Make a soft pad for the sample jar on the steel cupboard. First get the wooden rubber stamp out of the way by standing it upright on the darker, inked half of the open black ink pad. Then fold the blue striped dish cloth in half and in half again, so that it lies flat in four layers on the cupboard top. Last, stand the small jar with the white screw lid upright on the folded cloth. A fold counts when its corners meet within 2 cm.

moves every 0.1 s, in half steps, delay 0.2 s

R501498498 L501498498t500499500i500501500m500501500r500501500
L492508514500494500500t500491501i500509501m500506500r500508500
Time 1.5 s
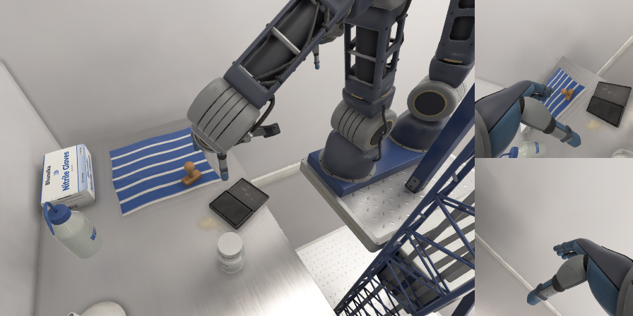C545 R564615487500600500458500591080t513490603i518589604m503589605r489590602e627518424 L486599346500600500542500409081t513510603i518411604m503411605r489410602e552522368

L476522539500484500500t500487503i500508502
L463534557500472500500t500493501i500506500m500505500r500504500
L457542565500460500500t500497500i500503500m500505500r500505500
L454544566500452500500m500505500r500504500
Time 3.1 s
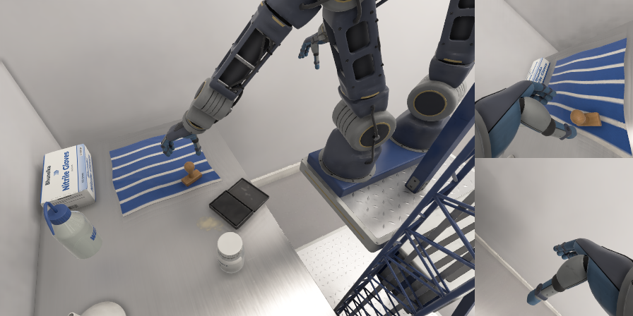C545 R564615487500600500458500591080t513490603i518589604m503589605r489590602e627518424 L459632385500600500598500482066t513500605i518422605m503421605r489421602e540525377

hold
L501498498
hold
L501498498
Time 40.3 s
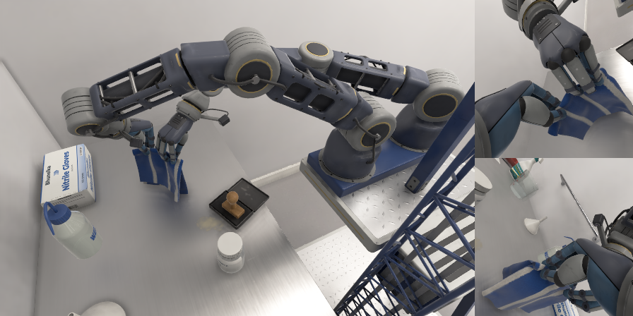C545 R454622369468593479454466418000t513526605i521538604m504541606r489538602e552592434 L437621377500600500467500406000t513470604i518457606m503458605r489462602e504558367

hold
hold
hold
hold
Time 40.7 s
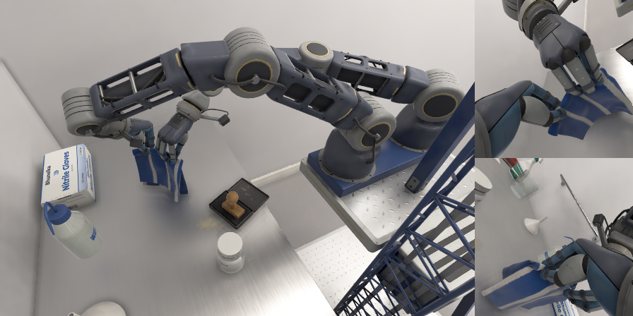C545 R454622369468593479454466418000t513526605i521538604m504541606r489538602e552592434 L437621377500600500467500406000t513470604i518457606m503458605r489462602e504558367

hold
hold
hold
R510510510501500498500 L508508509500502500500
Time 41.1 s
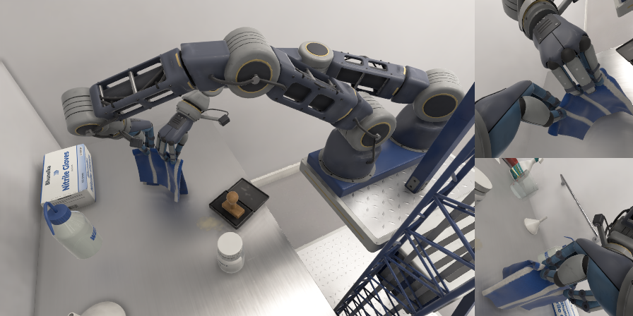C545 R454622369468593479454466418000t513526605i521538604m504541606r489538602e552592434 L437621377500600500467500406000t513470604i518457606m503458605r489462602e504558367

R515522521502500497500 L515518521
R517522527502500497500 L519518529500502500500
R520516527504498495500e507510530 L519514529500504500500
R521512533505500494500 L520512530
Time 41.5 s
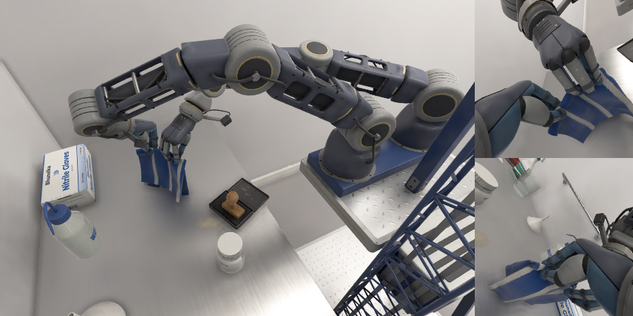C545 R456626372470593481453468417000t513526605i521538604m504541606r489538602e553592439 L439624381500600500466500406000t513470604i518457606m503458605r489462602e505556369

R519512534505500494500 L522512531500504500500
R521514533505498494500 L520514530e506490519
R519520529503498492500 L515522523502502501500e503496517
R516524522504500495500 L511526513502502501500
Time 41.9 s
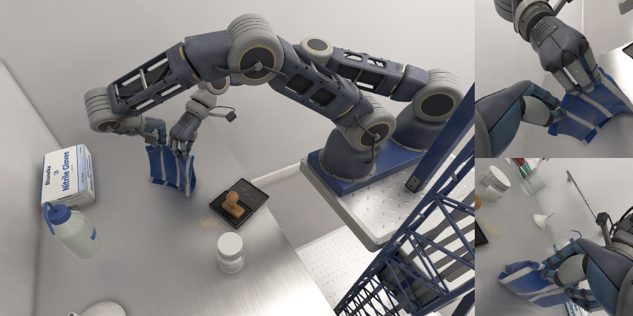C545 R460629380475595484453473416000t513526605i521538604m504541606r489538602e555593445 L443627388500600500463500407000t513470604i518457606m503458605r489462602e506553372

R512524514502500497500 L506524505500502500500
R508514506 L503514502
hold
hold
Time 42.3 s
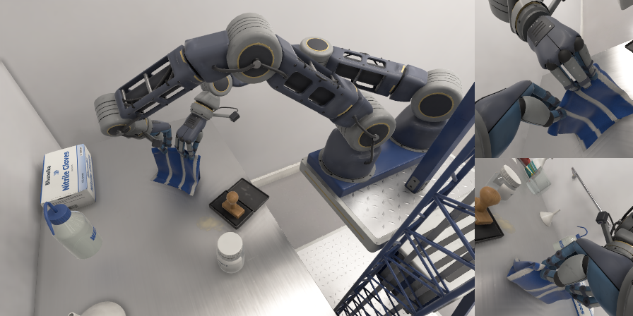C545 R462634384478596485452476416000t513526605i521538604m504541606r489538602e556594448 L444633390500600500462500407000t513470604i518457606m503458605r489462602e506554373

hold
hold
hold
R504496498
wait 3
R498492496 L499488492
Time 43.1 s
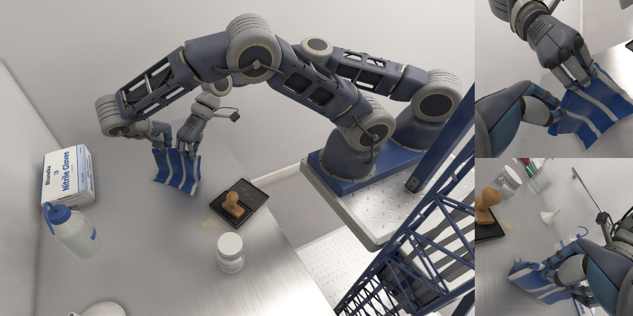C545 R463634384478596485452476416000t513526605i521538604m504541606r489538602e556594449 L444633390500600500462500407000t513470604i518457606m503458605r489462602e506554373

R496488492 L496478485
R497488490 L494478478
R498490489 L492482477
R498492489 L493486475
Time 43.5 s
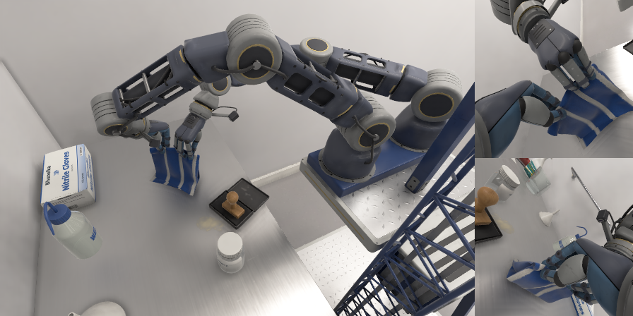C545 R461632382478596485452476416000t513526605i521538604m504541606r489539602e556594447 L443630388500600500462500407000t513470604i518457606m503458605r489462602e506554372

R498494489 L495490476
R500496493 L499494484
Rr501496498 L500496493i499511496
L501496498
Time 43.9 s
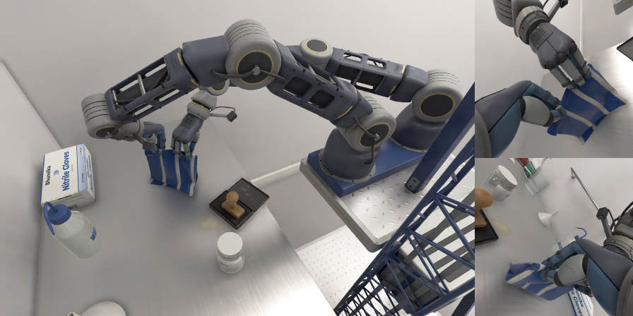C545 R460631380478596485452476416000t513526605i521538604m504541606r488540603e555593444 L442628383500600500463500407000t514469604i518456606m503459605r489462602e505555370

hold
hold
Lt500486495
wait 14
R500490497 L497498500
R495482496 L492500501
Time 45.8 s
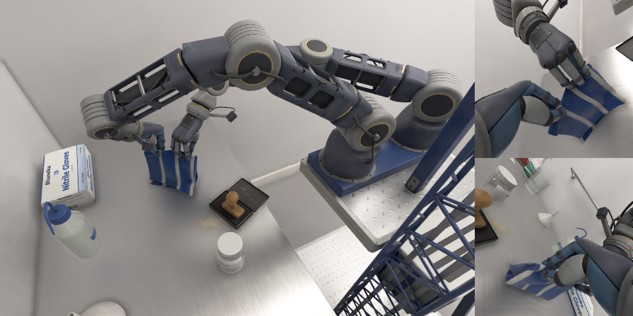C545 R460631380478596485452476415000t513526605i521538604m504541606r488540603e555593444 L441628383500600500463500407000t514469604i518455606m503458605r489462602e505555370

R490484497 L490502503
R487492498 L490502503
R492498497 L494500501
Rr501498499
